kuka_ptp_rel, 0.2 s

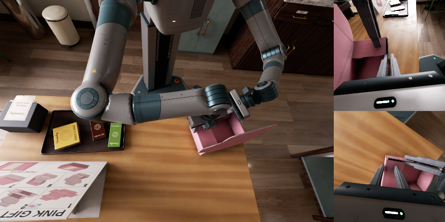R joints 72 34 -75 110 -102 92 -102, 567 -115 877, 2 12 -99, 10 99 13, 38. L joints 49 31 -60 105 88 -61 140, 538 -41 851, -8 -78 -62, -99 10 0, 9. Torso joints 681. Base. Camera 683 -393 1482, -36 26 -90, 40 91 11

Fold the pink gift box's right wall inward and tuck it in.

L: PTP_REL {A1 -0.28, A2 0.79, A3 0.51, A4 -0.24, A5 1.29, A6 -0.28, A7 -1.05}
L: GRIP(17.7)
